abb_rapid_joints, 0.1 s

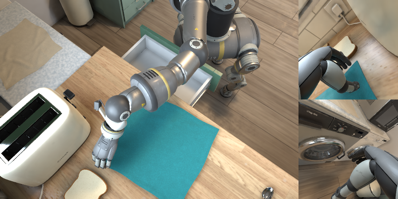R joints 136 17 -77 137 -115 115 -70, 550 23 910, 0 0 -100, 100 0 0, 81, tips 13 -10 103, 18 89 104, 3 89 105, -11 90 102, -24 88 86. L joints 10 100 39 52 79 -62 25, 632 779 945, 2 3 -100, -60 -80 -3, 40, tips 12 -13 104, 17 -65 105, 4 -66 105, -10 -66 102, -23 -68 92. Torso joints 60. Camera 481 965 1696, -1 -43 -90, -99 9 -4
T_ROB_R: MoveAbsJ [135.7,17.4,-77.2,137.1,-114.6,114.6,-69.6], vmax, fine, tool0;
T_ROB_R: g_MoveTo 80.6;
T_ROB_R: Set_thumb [12.5,-10.3,103.3];
T_ROB_R: Set_index [17.8,89.0,104.3];
T_ROB_R: Set_middle [3.3,89.5,105.3];
T_ROB_R: Set_ring [-10.5,89.9,102.2];
T_ROB_R: Set_little [-23.7,87.8,85.8];
T_ROB_L: MoveAbsJ [9.6,99.8,39.2,52.2,78.8,-62.0,24.6], vmax, fine, tool0;
T_ROB_L: g_MoveTo 39.9;
T_ROB_L: Set_thumb [12.5,-13.0,104.3];
T_ROB_L: Set_index [17.5,-65.5,105.5];
T_ROB_L: Set_middle [3.7,-65.7,105.0];
T_ROB_L: Set_ring [-10.2,-66.4,102.2];
T_ROB_L: Set_little [-22.8,-68.0,91.6];
Set_torso [60.5];

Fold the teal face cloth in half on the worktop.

T_ROB_L: MoveAbsJ [9.8,99.2,39.0,53.4,77.9,-61.8,25.5], vmax, fine, tool0;
T_ROB_L: g_MoveTo 39.8;
T_ROB_L: Set_thumb [12.6,-12.7,104.4];
T_ROB_L: Set_index [17.5,-64.7,105.5];
T_ROB_L: Set_middle [3.6,-66.4,105.0];
T_ROB_L: Set_ring [-10.3,-66.8,102.1];
T_ROB_L: Set_little [-22.8,-67.8,91.6];
